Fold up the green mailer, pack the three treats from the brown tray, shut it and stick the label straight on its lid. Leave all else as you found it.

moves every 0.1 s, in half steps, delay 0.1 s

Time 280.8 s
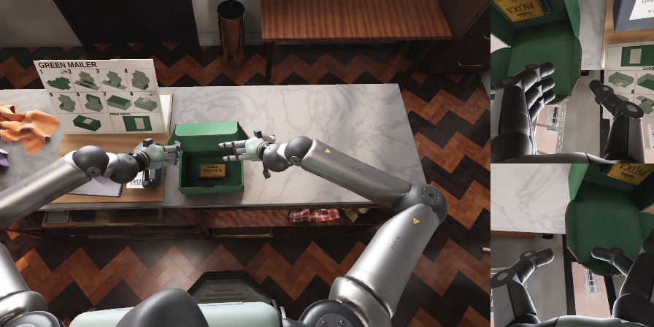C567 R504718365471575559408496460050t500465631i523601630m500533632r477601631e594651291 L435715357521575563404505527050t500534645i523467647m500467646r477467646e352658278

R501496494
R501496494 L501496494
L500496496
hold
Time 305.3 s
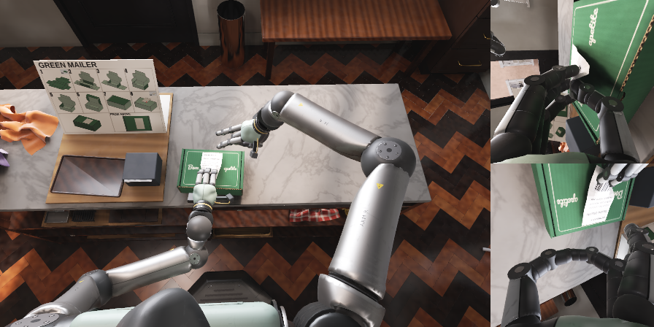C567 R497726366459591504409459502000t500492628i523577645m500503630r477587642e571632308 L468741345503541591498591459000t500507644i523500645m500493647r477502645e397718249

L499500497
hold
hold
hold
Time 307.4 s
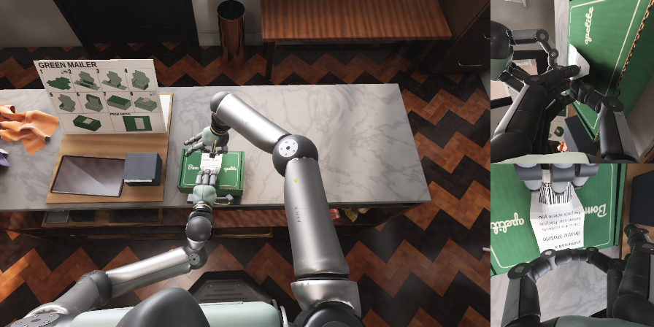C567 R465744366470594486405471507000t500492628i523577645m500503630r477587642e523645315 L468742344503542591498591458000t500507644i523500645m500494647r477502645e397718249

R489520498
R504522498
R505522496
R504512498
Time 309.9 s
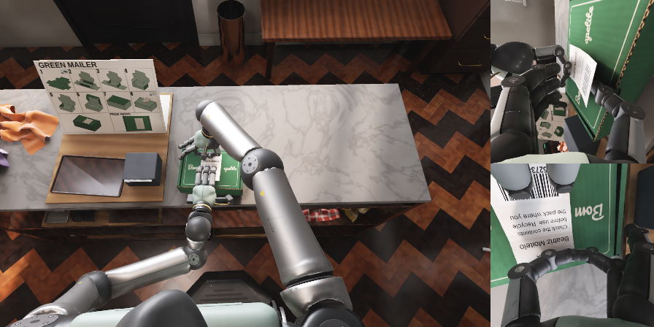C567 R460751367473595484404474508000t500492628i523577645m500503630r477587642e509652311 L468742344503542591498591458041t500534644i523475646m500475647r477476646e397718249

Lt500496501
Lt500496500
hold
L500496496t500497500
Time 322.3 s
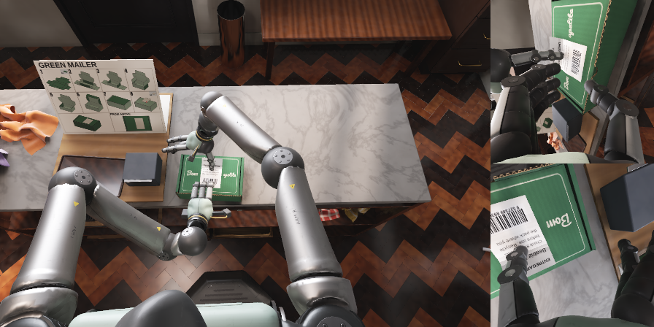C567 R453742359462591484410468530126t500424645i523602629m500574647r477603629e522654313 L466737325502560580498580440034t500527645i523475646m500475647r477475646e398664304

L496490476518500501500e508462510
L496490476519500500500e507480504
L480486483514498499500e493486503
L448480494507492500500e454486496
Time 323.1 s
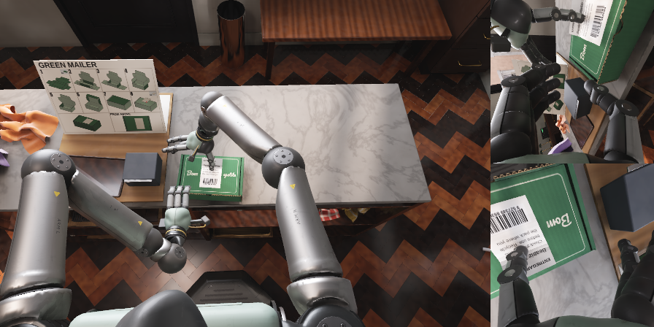C567 R453742359462591484410468530126t500424645i523602629m500574647r477603629e522654314 L446730321494545589502589455034t500527645i523475646m500475647r477476646e394647307

L411476500503484499500e406488462
L411476500503484499500e406492455
L413478501503486502500e407490444
Rt500503502 L412480503503486502500e413494443
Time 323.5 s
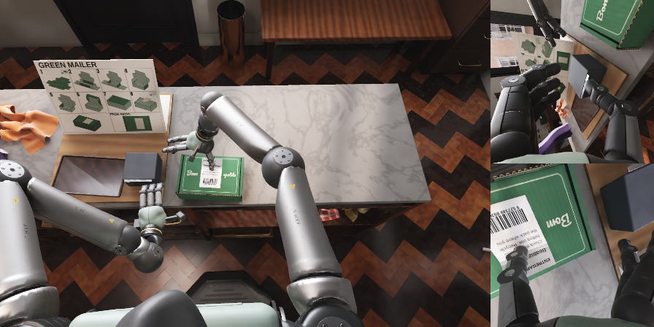C567 R453742359462591484410468530126t500424645i523602629m500574647r477603629e522654314 L426724321485544589507590457034t500527645i523475646m500475647r477475646e374644300

L429484502502488501500e431494452
L468492499e465500472
hold
hold
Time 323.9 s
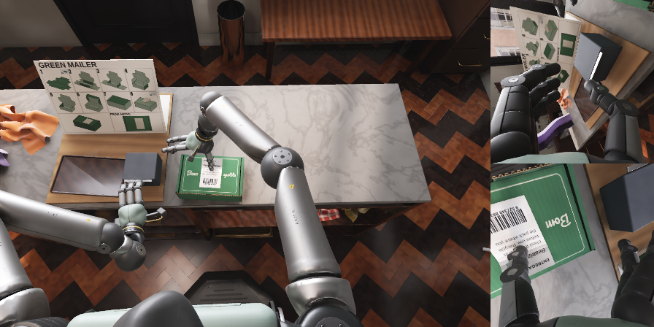C567 R452742359462591484410468529126t500424645i523602629m500574647r477603629e522654314 L414722321479543588510590459034t500527645i523475646m500475647r477475646e360642290

hold
hold
R501492498t500503501m500499500
R501472494503498507500t500505500m500495500
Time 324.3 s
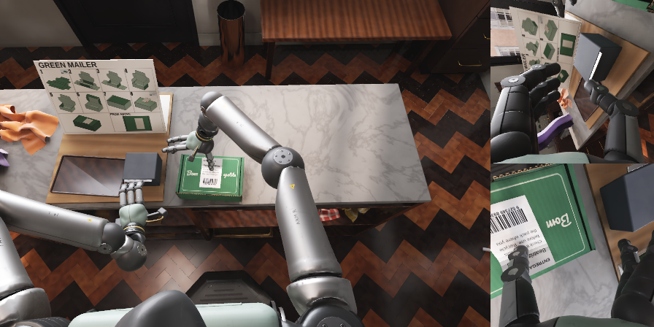C567 R453742359462591484410468529126t500425646i523602629m500574647r477603629e522654314 L414722321479543588510591459034t500527645i523475646m500475647r477475646e360643290

R511472481515490502500t500507499m500492500
R525486466528482496500t500509499m500490500
R529492455533476492500t500509499m500489500e579492501
R524492456531478491500t500501499m500497499
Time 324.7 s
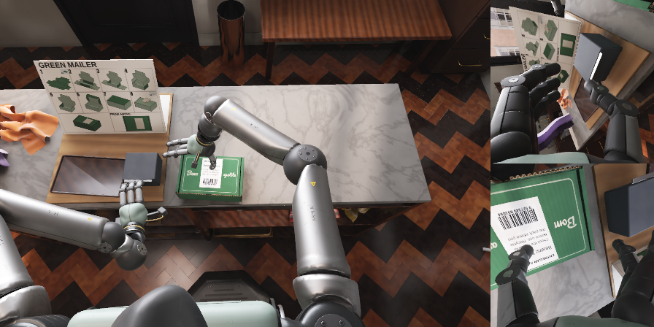C567 R457738354466594495406467513110t500435646i523602629m500563647r477603629e539653314 L415722322479543588510591459034t500527645i523475646m500475647r477476646e360643290

R513494470520486493500t500500499m500497499
Rt500500499m500497499
Rt500503500m500495500
Rt500504500m500494500 L500500500
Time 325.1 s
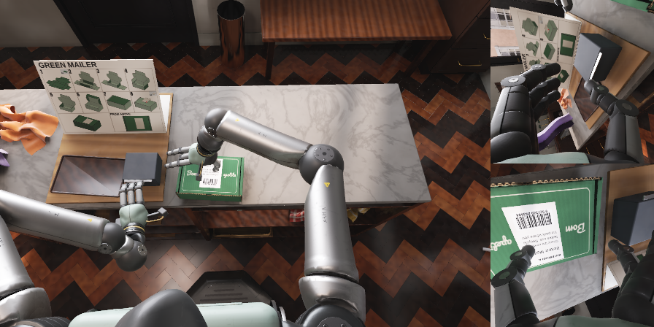C567 R458737351469595502405469504106t500435645i523602629m500559646r477603629e543652314 L415722321479543588509591459034t500527645i523475646m500475647r477475646e360643290

Rt500505500m500494500
Rm500495500
Rt500504500m500494500
Rt500503500m500494500
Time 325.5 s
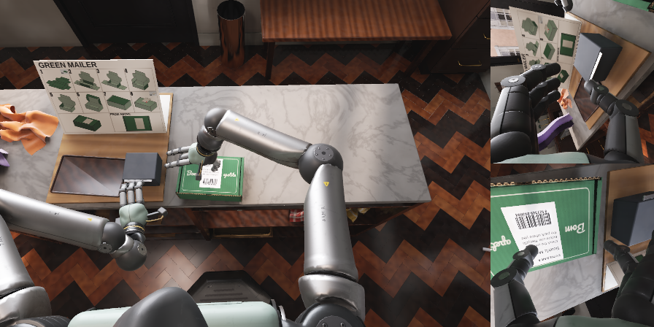C567 R458737351469595501405469504095t500440645i523602629m500553646r477603629e543652314 L414722322479542588509591459034t500527645i523475646m500475647r477475646e360643290

Rt500504500m500494500
Rt500504500m500494500
Rt500505500m500494499
Rt500505500m500494497
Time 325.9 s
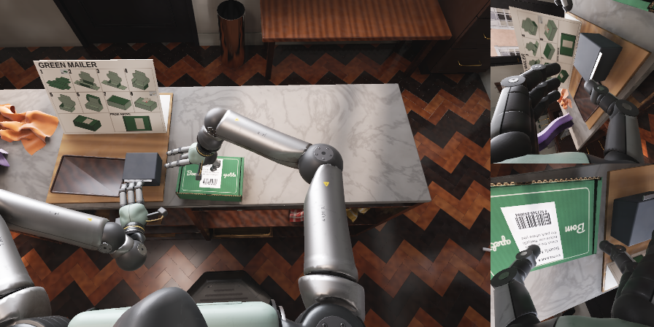C567 R458737351469595501405469504085t500444645i523602629m500546646r477603629e543652314 L414722322479543588510590459034t500527645i523475646m500475647r477476646e360643290

Rt500505500m500494494
Rt500505500m500495493
Rt500505500m500496493
Rt500505500m500496493
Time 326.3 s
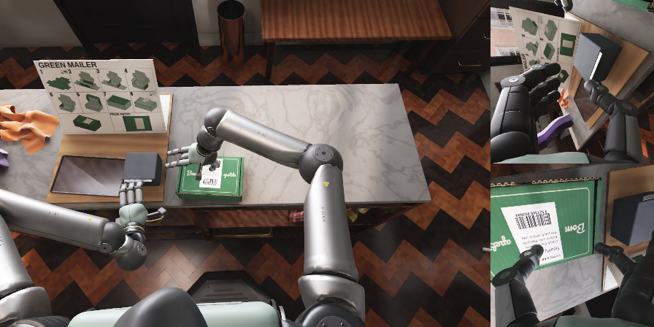C567 R458737351469595501405469504070t500449645i523602629m500537639r477603629e543652314 L414722322479543588510591459034t500527645i523475646m500475647r477475646e360643290

Rt500505500m500496493
Rt500505498m500496493
Rt500505497m500496496
Rm500495498
Rt500504495m500495499
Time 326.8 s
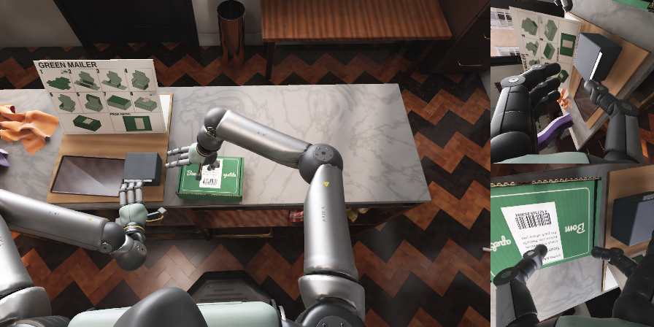C567 R458737351469595501405469504059t500455644i523602629m500532631r477603629e543652314 L414722322479543588510591459034t500527645i523475646m500475647r477475646e360643290

Rt500505492m500495500
Rt500506490m500495500
Rt500505491m500495500
Rt500504493m500495500
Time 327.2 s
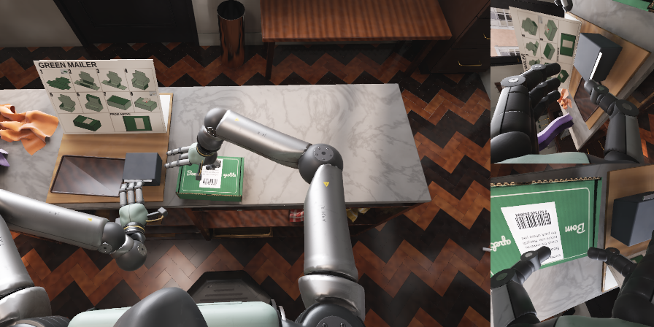C567 R458737351469595501405469504047t500462636i523602629m500527631r477603629e543652314 L414722322479543588510591459034t500527645i523475646m500475647r477475646e360643290

Rt500504496m500495500
Rt500504498m500495500
Rm500495500
Rt500503500m500495500
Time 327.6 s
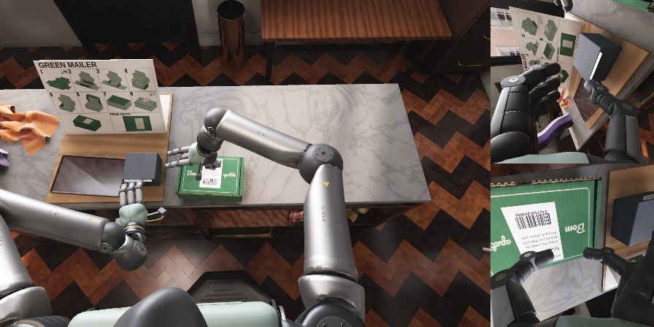C567 R458737351469595501405469504037t500467629i523602629m500521631r477603629e543652314 L414722322479543588510591459034t500527645i523475646m500475647r477476646e360643290

Rt500504500m500495500
Rt500507500m500495500
Rt500507500m500495500
Rt500507500m500495500
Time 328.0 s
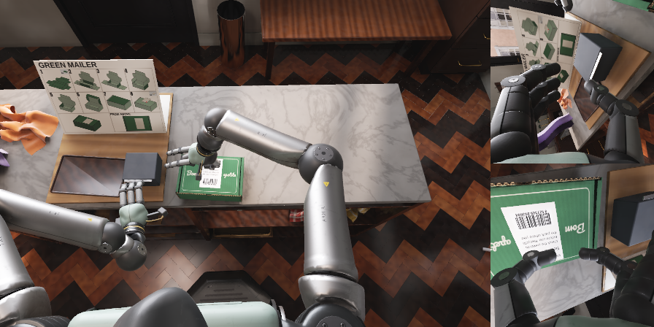C567 R458737351469595501405469504027t500471629i523602629m500516631r477603629e543652314 L414722322479543588510591459034t500527645i523475646m500475647r477475646e360643290

Rt500506500m500495500
Rt500505500m500495500
Rt500505500m500495500
Rt500505499m500495500
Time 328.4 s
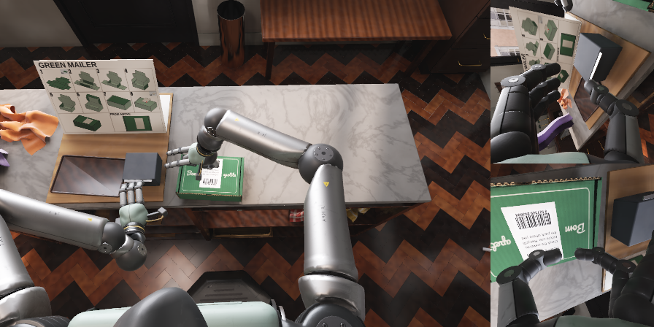C567 R458737351469595501405469504015t500478630i523602629m500510631r477603629e543652314 L414722322479543588510591459034t500527645i523475646m500475647r477476646e360643290

Rt500506499m500495500
Rt500506499
Rt500506500m500498500
Rt500505500
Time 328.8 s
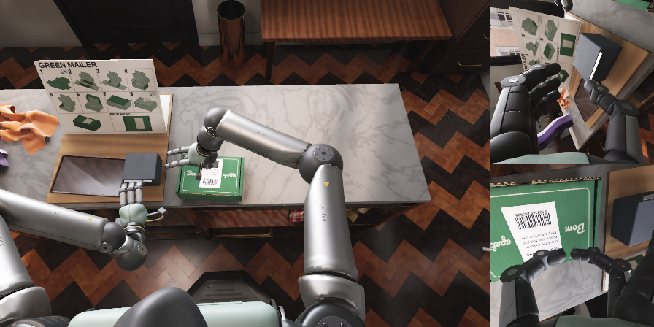C567 R458737351469595501405469504004t500483629i523602629m500505631r477603629e543652314 L414722322479543588510591459034t500527645i523475646m500475647r477476646e360643290

R504504498t500505500
R508532498505500496500t500505500
R513558498507500492500t500505500
R508554498t500505500
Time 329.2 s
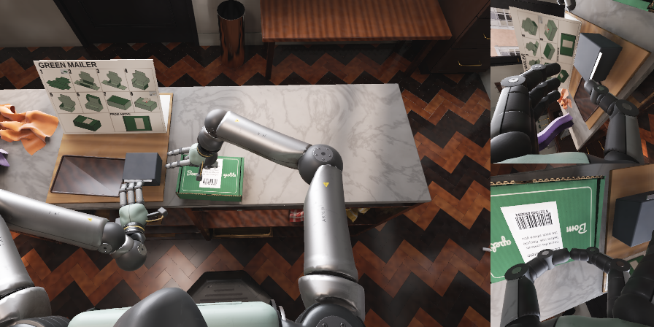C567 R459740351470595503405470504000t500488629i523602629m500504631r477603629e543653314 L414722322479543588510591459034t500527645i523475646m500475647r477475646e360643290

R503536499t500502499m500497499
R502528497t500506495i500497503m500490493r500497503
R504524498t500511492i500494505m500482487r500495504
R504514512t500515489m500477481r500494505
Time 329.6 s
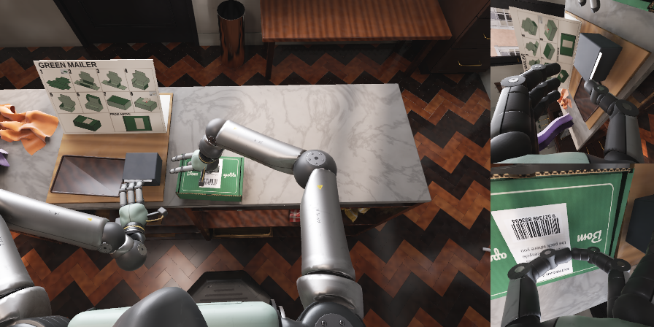C567 R460750351472596504404472504000t500491629i523602629m500504631r477602629e541658313 L414722322479543588510590459034t500527645i523475646m500475647r477475646e360643290

R504506528t500514490i500494505r500494505
R502506539t500513490i500494505r500494505
R501506540t500513490i500493505r500493505
R502506539i500493505r500493505
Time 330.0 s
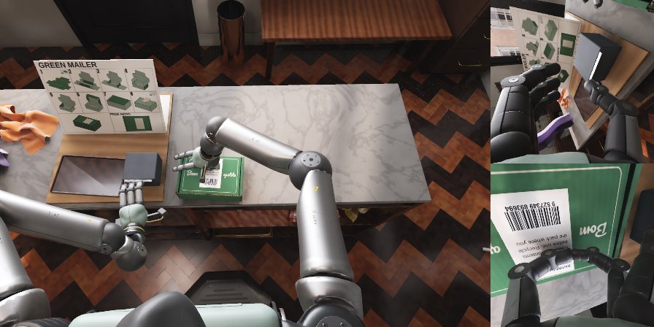C567 R460751356473596504404473504000t500492628i523596635m500504630r477596635e537658313 L414722321479542588509591459034t500527645i523475646m500475647r477475646e360643290

R502508532r500493504
R490508520i500495503r500493504
R480508509r500493504
R475508503r500493504
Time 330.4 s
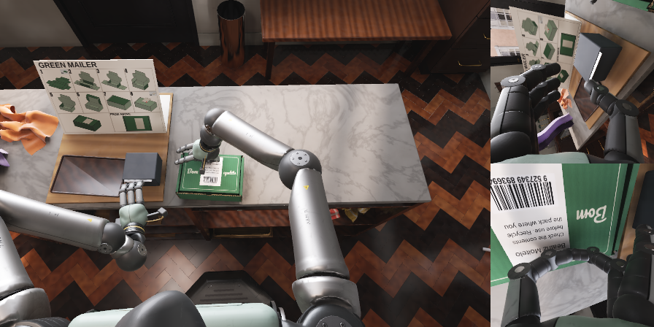C567 R459751362473596504404473504000t500492628i523589640m500504630r477587640e531657314 L414722321479542588509591459034t500527645i523475646m500475647r477475646e360643290

R472508497i500497502r500493504
R480508479i500497502
R490508459
R498508450i500499500
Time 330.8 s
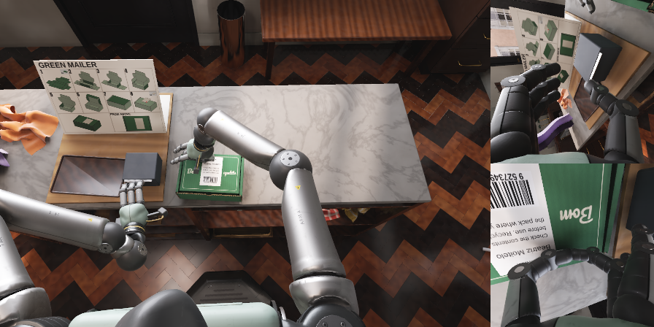C567 R454751362473596504404473504000t500492628i523585642m500504630r477580644e527658313 L414722322479543588510590459034t500527645i523475646m500475647r477475646e360643290

R499508448r500499500e529508499
R500506449
R502506450499500502500i500498501
R500506449i500496502
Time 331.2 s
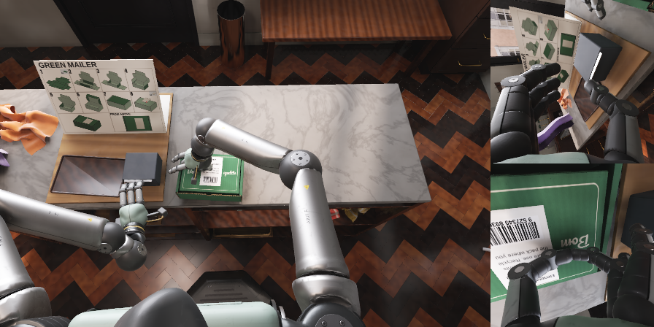C567 R453751353473596505404473503000t500492628i523583643m500504630r477578645e533658313 L414722322479542588509591459034t500527645i523475646m500475647r477475646e360643290

R502506450
R502504450
R503504453i500498501
R514504469
